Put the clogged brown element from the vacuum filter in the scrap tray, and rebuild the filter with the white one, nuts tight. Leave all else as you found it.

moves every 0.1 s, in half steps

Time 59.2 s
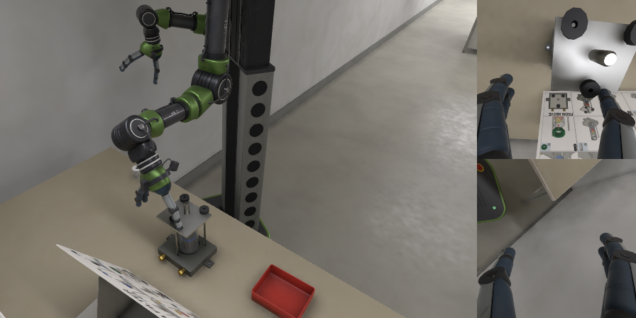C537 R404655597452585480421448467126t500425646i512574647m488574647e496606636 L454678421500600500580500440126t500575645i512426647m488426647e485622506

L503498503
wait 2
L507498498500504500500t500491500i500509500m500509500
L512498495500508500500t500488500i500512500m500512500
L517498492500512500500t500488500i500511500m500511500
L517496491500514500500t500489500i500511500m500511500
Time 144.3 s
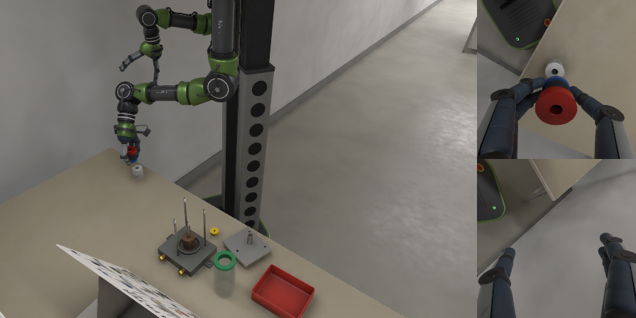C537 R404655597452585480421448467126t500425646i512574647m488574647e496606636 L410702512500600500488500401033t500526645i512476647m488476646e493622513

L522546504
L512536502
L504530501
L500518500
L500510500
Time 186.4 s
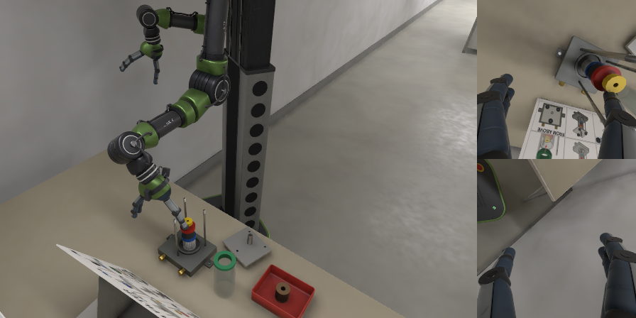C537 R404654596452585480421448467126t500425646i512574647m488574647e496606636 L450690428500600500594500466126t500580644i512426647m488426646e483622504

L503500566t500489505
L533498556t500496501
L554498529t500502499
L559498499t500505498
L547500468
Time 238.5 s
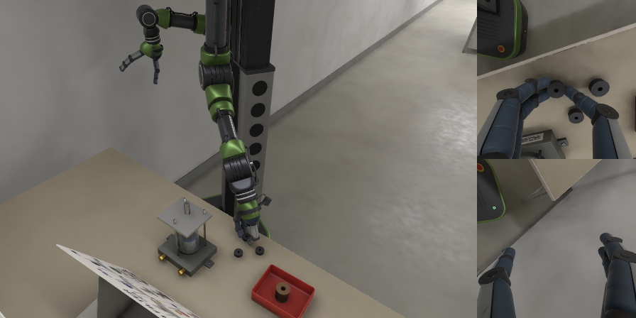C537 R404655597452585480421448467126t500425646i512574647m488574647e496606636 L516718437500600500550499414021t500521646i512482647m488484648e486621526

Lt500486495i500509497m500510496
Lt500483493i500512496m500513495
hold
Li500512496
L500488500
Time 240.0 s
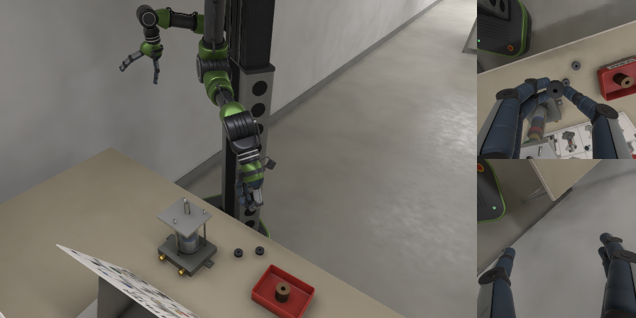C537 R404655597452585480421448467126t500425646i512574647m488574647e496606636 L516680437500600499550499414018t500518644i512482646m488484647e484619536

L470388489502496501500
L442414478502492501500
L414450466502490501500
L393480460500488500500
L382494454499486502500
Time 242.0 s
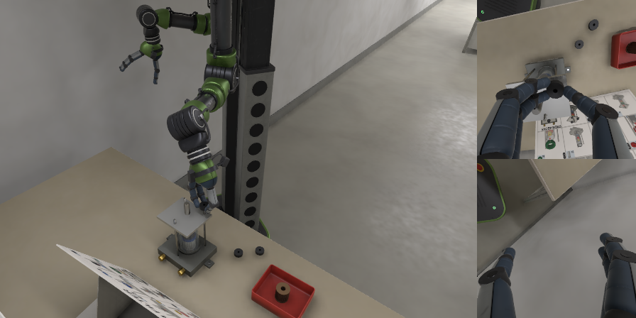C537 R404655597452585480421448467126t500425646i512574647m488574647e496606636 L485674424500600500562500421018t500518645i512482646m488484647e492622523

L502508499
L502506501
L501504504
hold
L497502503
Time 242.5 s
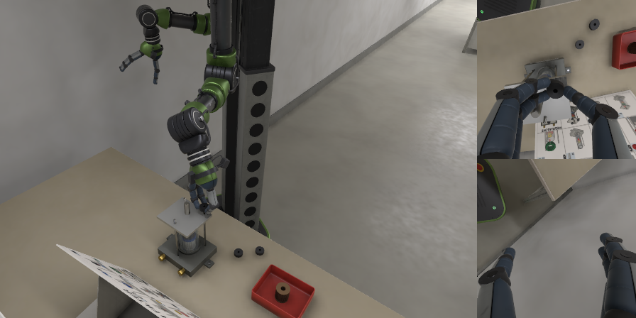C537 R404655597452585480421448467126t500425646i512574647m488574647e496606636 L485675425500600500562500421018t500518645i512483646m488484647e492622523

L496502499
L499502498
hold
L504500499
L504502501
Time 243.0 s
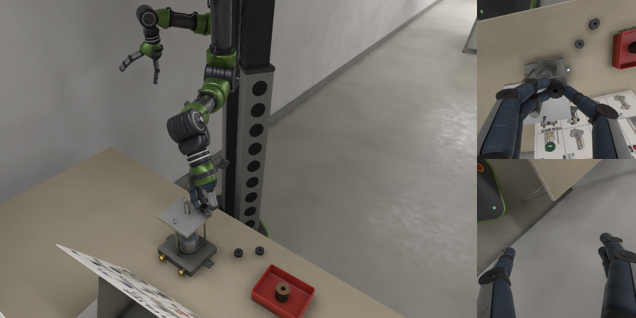C537 R404655597452585480421448467126t500425646i512574647m488574647e496606636 L485675424500600500562500421018t500518645i512482646m488484647e492622523

L501502502
hold
hold
hold
L499504502
L499508502t500490496i500509497m500510496
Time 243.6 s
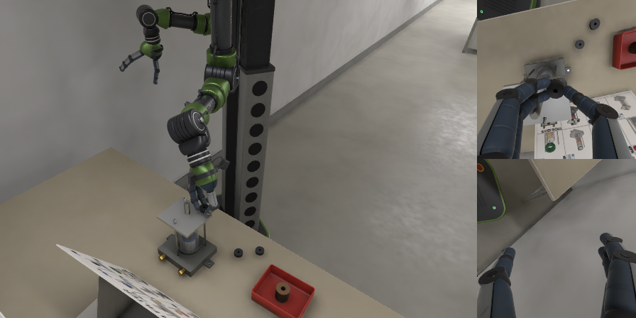C537 R404655597452585480421448467126t500425646i512574647m488574647e496606636 L485676424500600500562500421018t500518645i512483646m488484647e492622523

Lt500496499i500503499m500504499
L500504500500502500500t500501500i500499500m500499500
Lt500502500i500498500m500498500
L502494501500500500500t500503500i500497500m500496500
L502470501t500504500i500496500m500496500
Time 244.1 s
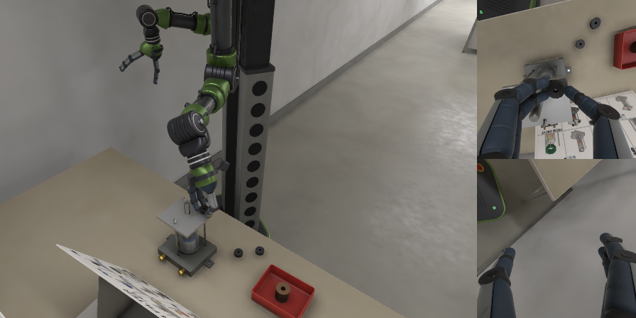C537 R404655597452585480421448467126t500425646i512574647m488574647e496606636 L484677424500600500561500421023t500521645i512480646m488482647e492622523

L506444500t500507500i500493500m500491500
L532430497500498500500t500505500m500493500
L564432494500494500500
L597454489502492501500
L615480486502490501500
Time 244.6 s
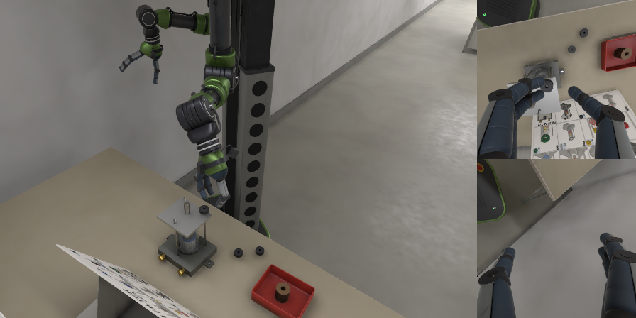C537 R404655597452585480421448467126t500425646i512574647m488574647e496606636 L493665424500600500563500422036t500527645i512474646m488474647e491622522

L608522488500492500500
L588560491500494500500
L554596495
L525616499
L506628502499498498500
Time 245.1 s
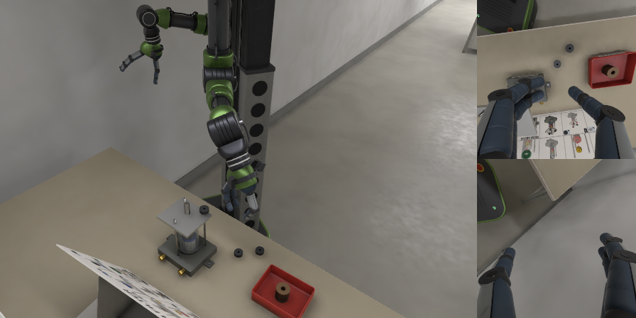C537 R404655597452585480421448467126t500425646i512574647m488574647e496606636 L510677422499600501566501425036t500527645i512473646m488473647e489622521

L501630502
L499626502
L499618502
L499598502
L499576502
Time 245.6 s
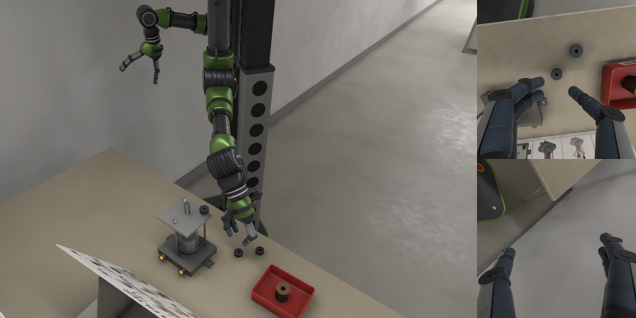C537 R404655597452585480421448467126t500425646i512574647m488574647e496606636 L510703422500600501567500426036t500527645i512473646m488473647e490622517

L499544502
hold
L499506502
hold
hold
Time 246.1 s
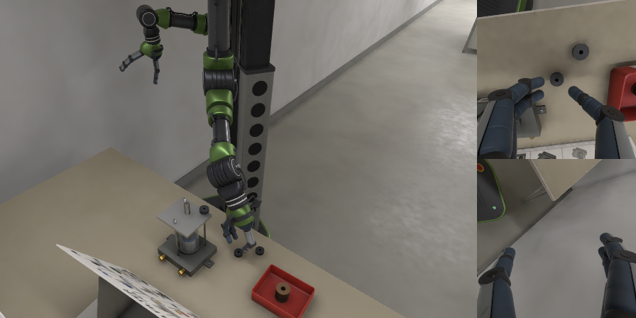C537 R404655597452585480421448467126t500425646i512574647m488574647e496606636 L510709422500600500567500426036t500527645i512473646m488473647e490622516

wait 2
L500520500
L500542500
L500556500
L500552500t500497500i500504500m500505499
L500534500t500496500
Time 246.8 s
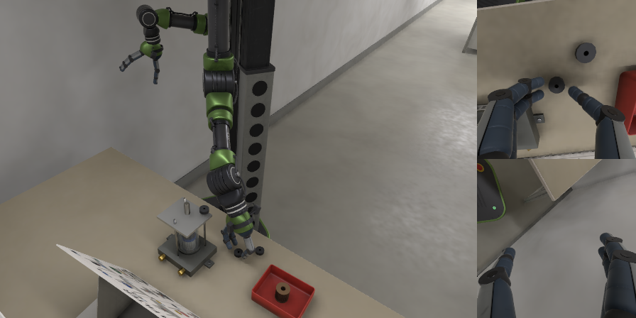C537 R404655597452585480421448467126t500425646i512574647m488574647e496606636 L510716422500600500567500426036t500527645i512474646m488474647e490622512

L501518502500502500500i500504500m500505500
Lt500496500i500504500m500504500
Lt500496500i500504500m500504500
L500498500t500496500i500504500m500505500
Lt500496500i500504500m500504500
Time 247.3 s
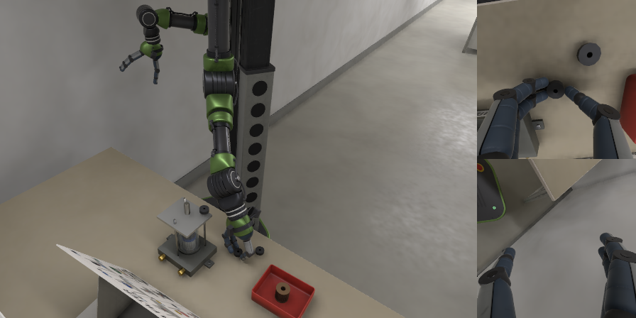C537 R404655597452585480421448467126t500425646i512574647m488574647e496606636 L510719422500600500566500425023t500521645i512480646m488481646e490622511

Lt500496500i500504500m500504500
Lt500501500i500499500m500501500
Lt500495498i500504499m500504499
Lt500489496i500509497m500509497
Lt500484493i500512495m500512495
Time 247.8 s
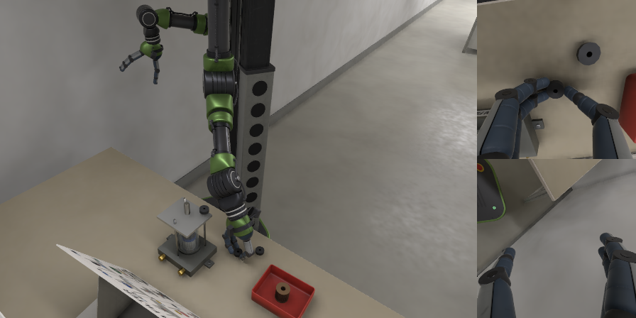C537 R404655597452585480421448467126t500425646i512574647m488574647e496606636 L510719422500600500566500425020t500519645i512481646m488483647e490622511

Lt500485494
L499486502i500512496m500512496
L499466502
L499436502
L501410502m500513495
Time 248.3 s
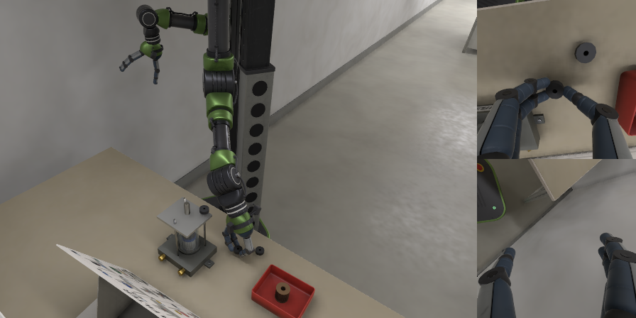C537 R404655597452585480421448467126t500425646i512574647m488574647e496606636 L510714422500600500566500425018t500517644i512482646m488483646e490622513

L501388502
L502372501
L500364500
L500360500
L499360502
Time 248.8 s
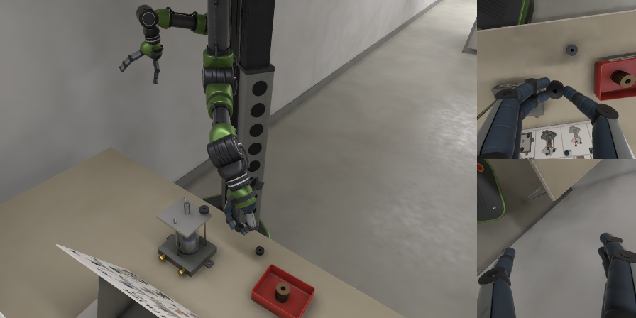C537 R404655597452585480421448467126t500425646i512574647m488574647e496606636 L510688422500600500566500425018t500518644i512482646m488483646e489622520

L497360503
L478376510502494501500
L441408522502484501500
L408444537502476501500
L384472545500472500500
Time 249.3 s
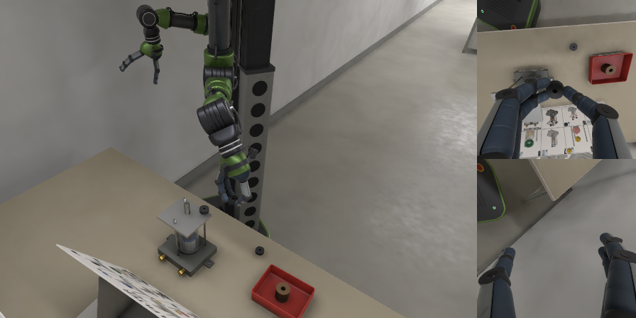C537 R404655597452585480421448467126t500425646i512574647m488574647e496606636 L505666424500600500570500428018t500518644i512482646m488483646e490622522

L373488548500470500500
L369496549499468502500
L376508546501470502500
L389522542501472502500
L415538533502478501500
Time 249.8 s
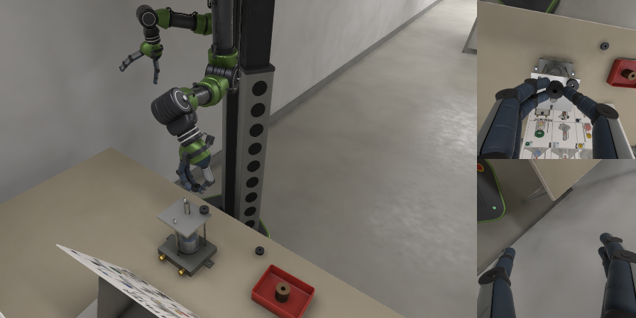C537 R404655597452585480421448467126t500425646i512574647m488574647e496606636 L477665434500600500584500446018t500518644i512482646m488483646e494622523

L446550519
L474548509
L493532504
hold
hold
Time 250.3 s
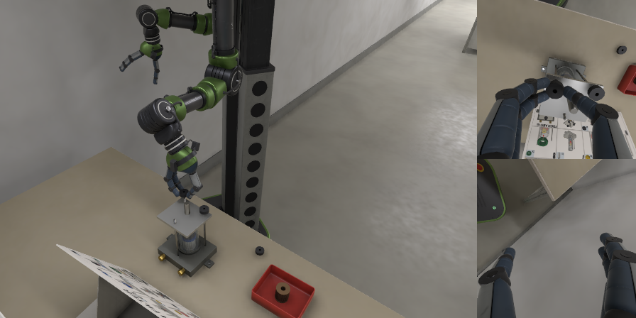C537 R404655597452585480421448467126t500425646i512574647m488574647e496606636 L470673436500600500587500451018t500518644i512482646m488483646e494622521

hold
hold
L500504500
L502508499
L502510499
L505508497t500487495i500513495
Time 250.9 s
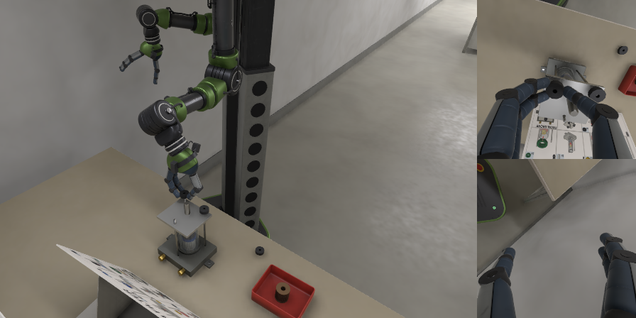C537 R404655597452585480421448467126t500425646i512574647m488574647e496606636 L470674436500600501587500451018t500518644i512482646m488483646e494622521

L502506501
L501504504
L498504506
L497504503
L496504499
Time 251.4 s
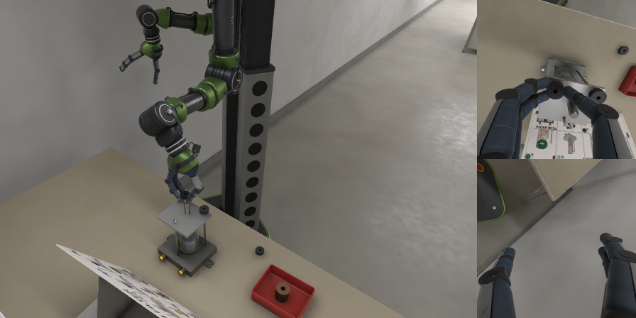C537 R404655597452585480421448467126t500425646i512574647m488574647e496606636 L470675436500600500587500451018t500518644i512483646m488484646e494622521

L497504497
L501504496
L504502499
L504502501
hold
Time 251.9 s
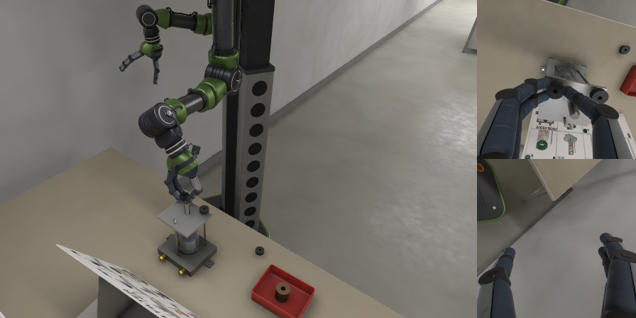C537 R404655597452585480421448467126t500425646i512574647m488574647e496606636 L470675436500600500587500451018t500518644i512482646m488484646e494622521

L501502502
hold
hold
hold
L501504502
L501506502t500490497i500509497m500509497
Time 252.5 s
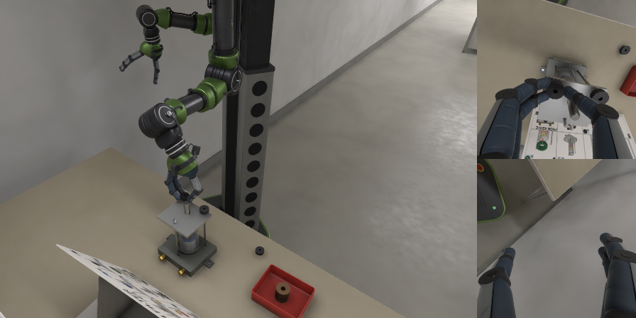C537 R404655597452585480421448467126t500425646i512574647m488574647e496606636 L470676436500600500587500451018t500518644i512482646m488484646e494622521

L501508502t500497499i500503499m500503499
L500504500t500501500i500499500m500499500
Lt500502500i500498500m500498500
L502494501t500503500i500497500m500497500
L501470502t500504500i500496500m500496500
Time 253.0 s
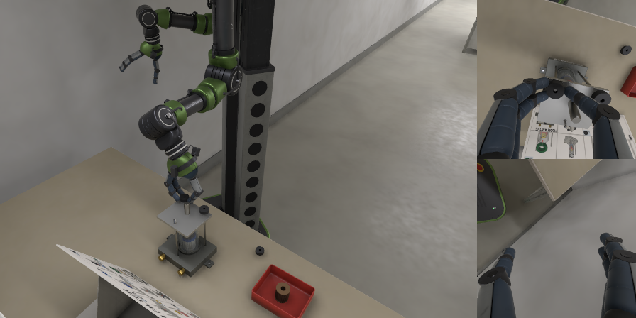C537 R404655597452585480421448467126t500425646i512574647m488574647e496606636 L470677436500600501587500451023t500521645i512480646m488481646e494622521

L506442500t500506500i500494500m500492500
L531428495500506500500
L563432485500514500500
L596456480500520500500t500502501
L616476476500524500500
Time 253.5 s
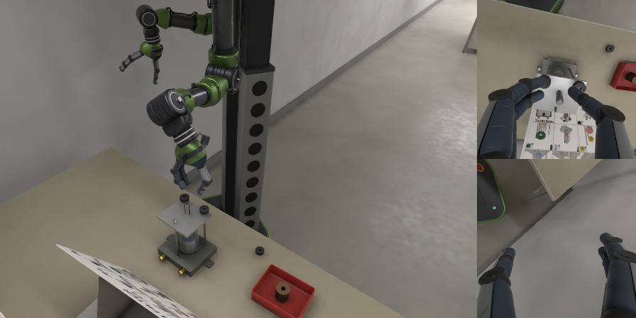C537 R404655597452585480421448467126t500425646i512574647m488574647e496606636 L478665434499600501584501446035t500527645i512474646m488473646e494622523

L626492475498524499500
L629498472498526499500
L629500472499526498500i500499501
L629500472499526498500
L629500472499526498500
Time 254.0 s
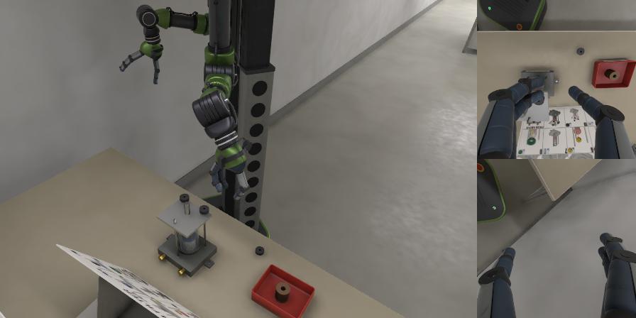C537 R404655597452585480421448467126t500425646i512574647m488574647e496606636 L504664429499600501573501432037t500527646i512473647m488473646e490621526

L626506471499526498500
L607532476499522498500
L585562481498518499500
L551596490
L525616495
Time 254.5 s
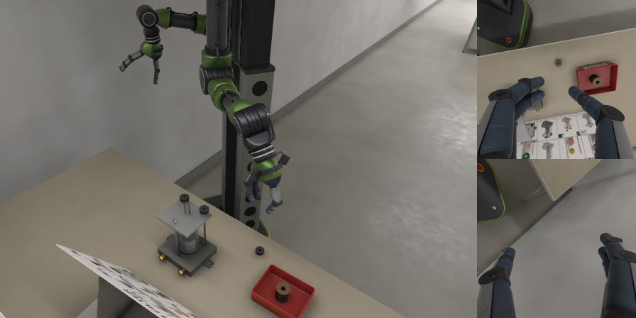C537 R404655597452585480421448467126t500425646i512574647m488574647e496606636 L525672424499600501562501421037t500527646i512473647m488473646e488622520

L506628500
L499630502
L498626501
L498618501
L498598501
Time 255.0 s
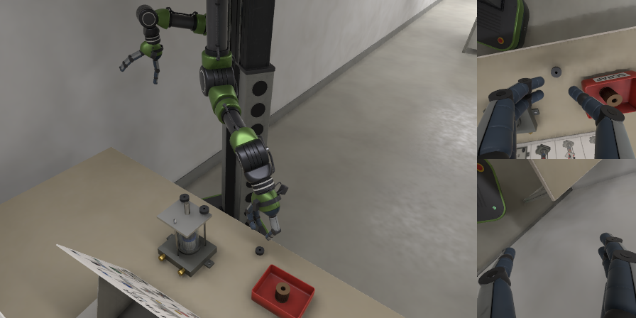C537 R404655597452585480421448467126t500425646i512574647m488574647e496606636 L526699424499600501562501421037t500527646i512473647m488473646e489622517

L498576501
L499544502
L499522502
hold
hold
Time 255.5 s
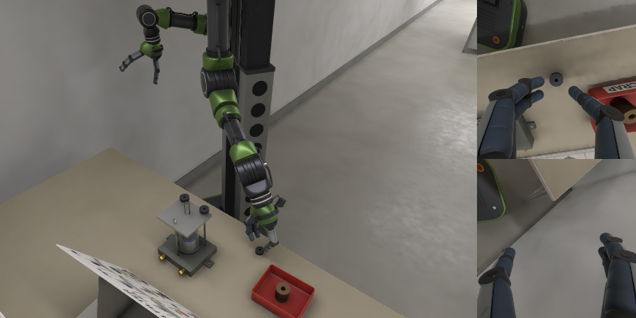C537 R404655597452585480421448467126t500425646i512574647m488574647e496606636 L526709424499600500562501421037t500527646i512473647m488473646e489622515

hold
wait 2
L499520502
L499542502
L500554500
L500552500t500495500i500505500m500503501
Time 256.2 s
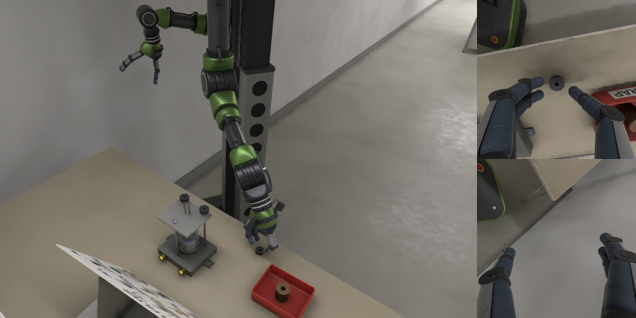C537 R404655597452585480421448467126t500425646i512574647m488574647e496606636 L526714425499600500562501421037t500527646i512473647m488473646e490622513

L500534500i500506500m500504501
Lt500495500
L500504500t500495500i500506500m500506500
Lt500495500i500506500m500506500
Lt500495500i500506500m500506500
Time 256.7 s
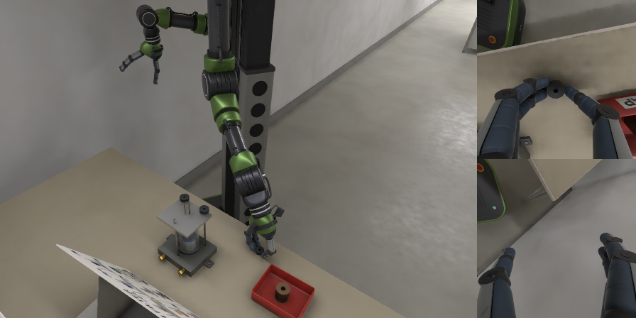C537 R404655597452585480421448467126t500425646i512574647m488574647e496606636 L526719424499600500562501421023t500520646i512481647m488479647e491622511

Lt500499500i500501500m500506500
Li500501499m500506499
Lt500496499i500504499m500503499
Lt500489496i500509497m500506497
Lt500485495i500511497m500508497
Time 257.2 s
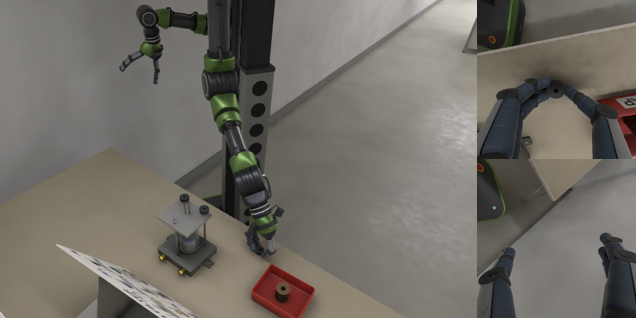C537 R404655597452585480421448467126t500425646i512574647m488574647e496606636 L526719424499600500562500421020t500519646i512482647m488483647e491622511

hold
Lt500488495m500509497
L499488502t500489496i500511496
L499466502
L499438502
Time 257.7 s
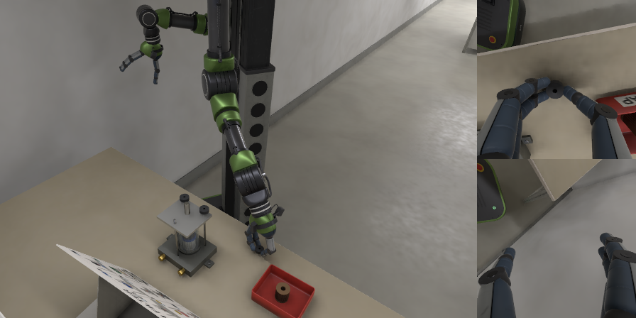C537 R404655597452585480421448467126t500425646i512574647m488574647e496606636 L526717424499600500562500421018t500518645i512482647m488483647e491622512

L500412500
L499392502
L499378502t500487495i500512496m500511496
L499370504t500486494i500514495m500512495
L498366501t500484494i500515495m500513495
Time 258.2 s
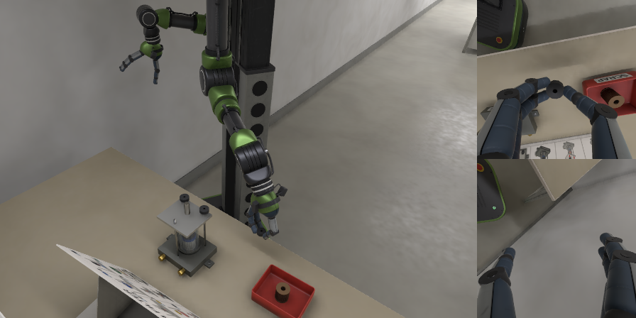C537 R404655597452585480421448467126t500425646i512574647m488574647e496606636 L526695424500600500562500421018t500518645i512482647m488483647e488622519

L498364501
L498364499
L484376499500498500500
L452400494500494500500
L417432490500490500500
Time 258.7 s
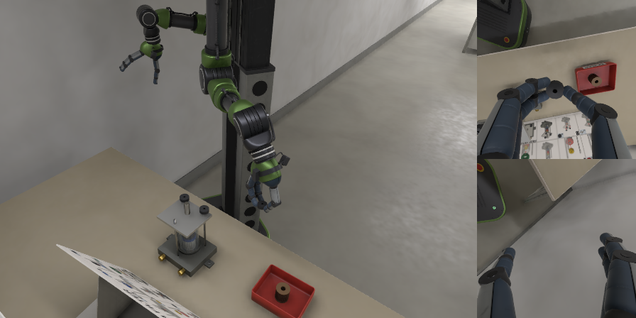C537 R404655597452585480422448467126t500425646i512574647m488574647e496606636 L523669424500600499562500422017t500517645i512483647m488483647e488622521

L389462486502486501500
L374484483502484501500
L367496483500484500500
L366500481500484500500
L365500483500484500500
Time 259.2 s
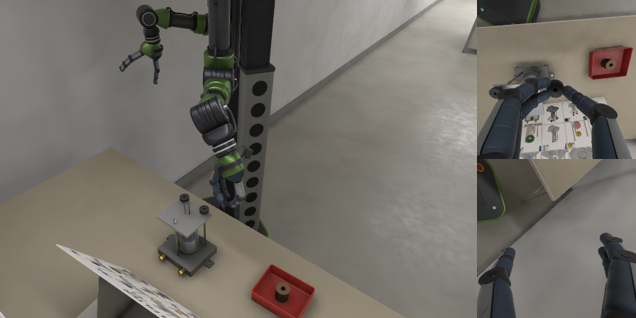C537 R404655597452585480421448467126t500425646i512574647m488574647e496606636 L498664420501600500570499429017t500518645i512483647m488483647e490622518

L365500483499484502500
L365498483499484502500
L375508484499484502500
L389520486501486502500
L417536490501490502500t500486495i500513495m500512496
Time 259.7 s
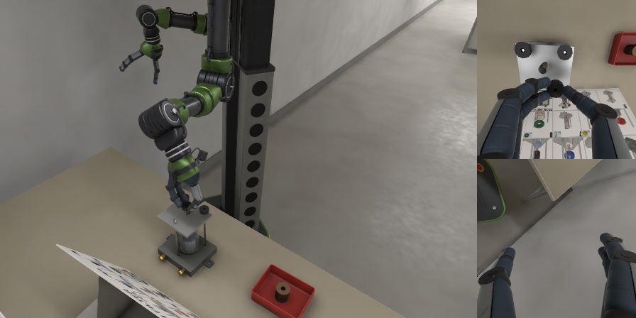C537 R404655597452585480421448467126t500425646i512574647m488574647e496606636 L472665416501600499578499437017t500518645i512483647m488483647e488622507

L450548493t500488496i500512496m500510497
L478544498t500486495i500513495m500512496
L494528500t500484493i500514494m500513495
hold
Lt500484494i500514495
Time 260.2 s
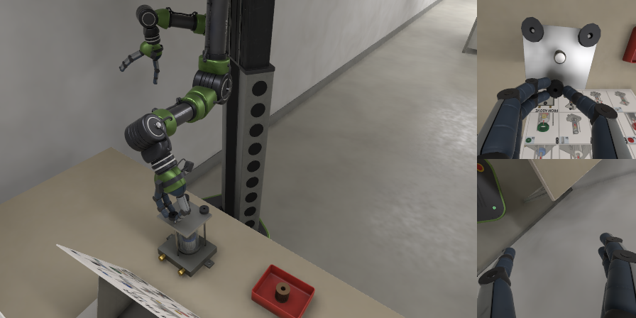C537 R404655597452585480421448467126t500425646i512574647m488574647e496606636 L465673415500600500579500439017t500517645i512483647m488483647e486622505

L501500502t500485494
hold
hold
L502502501t500487496i500513496m500511496
L504506499t500490497i500511497m500509497
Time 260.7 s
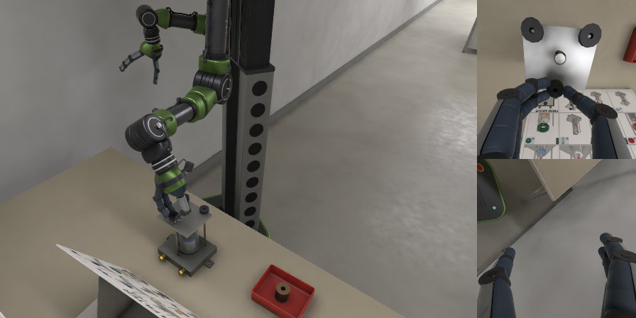C537 R404655597452585480421448467126t500425646i512574647m488574647e496606636 L465673415500600500579500439018t500518645i512483647m488483647e486622505

L504508499
L504508499t500489496
L504506501
L503504505
L498502506
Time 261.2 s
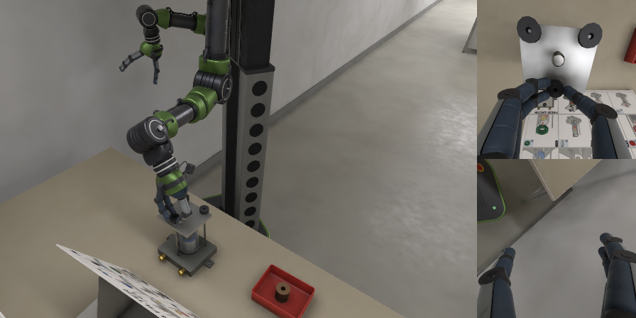C537 R404655597452585480421448467126t500425646i512574647m488574647e496606636 L466675415500600500579500439018t500518645i512483647m488483647e486622505

L497502503
L496502499
L499502498
L501500498
L504500499
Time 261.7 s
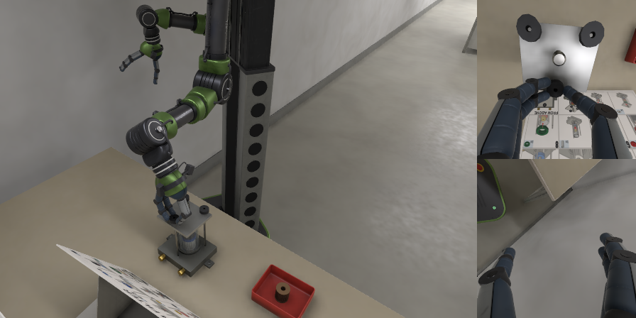C537 R404655597452585480421448467126t500425646i512574647m488574647e496606636 L465675415500600500579500439018t500518645i512483647m488483647e486622505

L504500501
L501502502
Lt500488496i500511496m500510497
hold
hold
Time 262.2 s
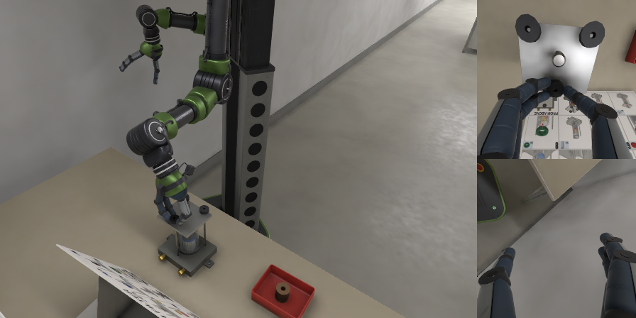C537 R404655597452585480421448467126t500425646i512574647m488574647e496606636 L466676415500600500579500439018t500518645i512483647m488483647e486622505

Lt500487495i500512495m500510496
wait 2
L501502502
L502506501t500490496i500508497m500507497
Lt500497499i500503499m500503499
Lt500501500i500499500m500499500
Lt500502500i500498500m500498500
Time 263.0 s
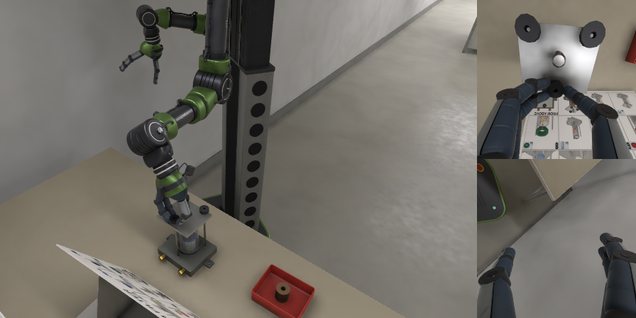C537 R404655597452585480421448467126t500425646i512574647m488574647e496606636 L466676415500600500579500439020t500519645i512482647m488482646e486622505

Lt500503500i500497500m500497500
Lt500504500i500496500m500496500
Lt500508500i500492500m500492500
L499500502t500506500
Li500496500m500495500
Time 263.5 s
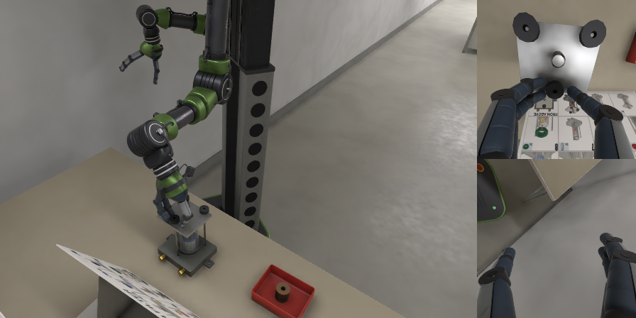C537 R404655597452585480421448467126t500425646i512574647m488574647e496606636 L466677415500600500579500439034t500526645i512475647m488475646e486622505

hold
hold
Lt500508500i500492500m500492500
Lt500517500i500483500m500483500
Lt500524500i500476500m500476500
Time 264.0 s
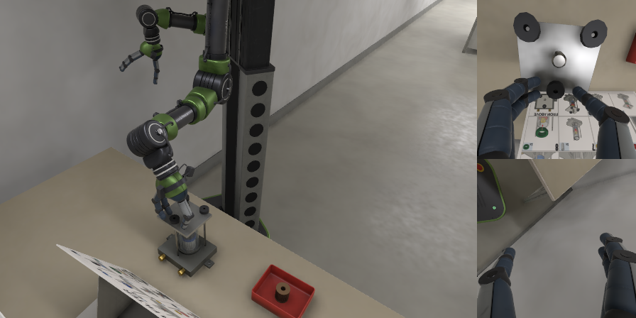C537 R404655597452585480421448467126t500425646i512574647m488574647e496606636 L465677415500600500579500439056t500538646i512464647m488464647e486622505

Lt500527500i500472500m500472500
Lt500528500i500473500m500475500
Lt500523500i500475499m500475500
Li500483499
Lt500509499m500490499
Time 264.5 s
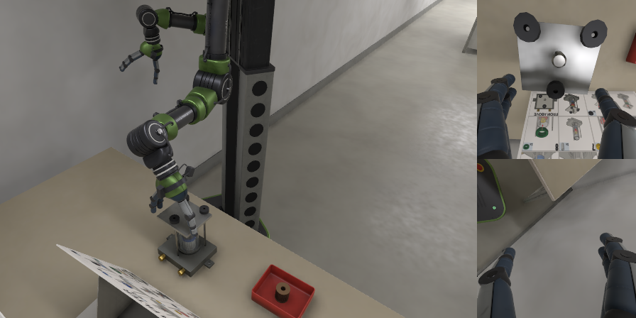C537 R404655597452585480421448467126t500425646i512574647m488574647e496606636 L465677415500600500579500439126t500572646i512428647m488427647e486622505

hold
L492498514
L475500534
L461502555
L451502567500498500500
